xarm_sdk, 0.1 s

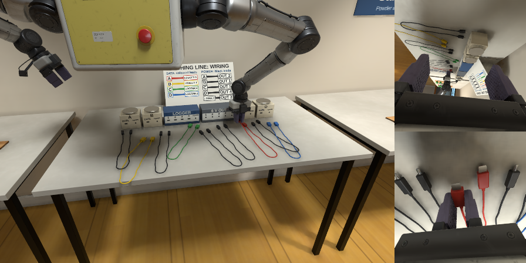R 334 -392 789, 0 0 -100, 30 -96 0, 17. L 223 384 1029, 8 -46 -88, 99 17 0, 94. Base. Camera -706 -210 1270, 88 3 -47, 2 -100 -2
right.set_servo_cartesian([333.7, -391.6, 788.5, 179.9, -0.1, 17.2])
right.set_gripper_position(151)
left.set_servo_cartesian([222.8, 383.9, 1029.3, 179.8, 28.1, 99.7])
left.set_gripper_position(850)
base.move(0.0, 0.0, 0.0)

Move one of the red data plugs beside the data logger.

right.set_servo_cartesian([320.1, -379.1, 818.4, 179.9, -0.1, 16.8])
right.set_gripper_position(0)
left.set_servo_cartesian([222.7, 384.1, 1029.4, 179.9, 28.1, 99.7])
